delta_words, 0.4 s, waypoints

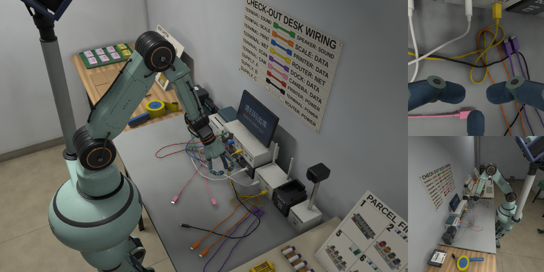R 93 987 977, 47 84 -27, -7 -26 -96, 24, tips 0 -20 133, 17 10 133, -17 10 132. Base. Camera 1112, 0 63 77, 100 0 0

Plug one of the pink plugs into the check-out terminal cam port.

R left 44 down 16 near 1 tipaway 1 cw 21 tipleft 2 close 1i500500500m500500500 B500500500
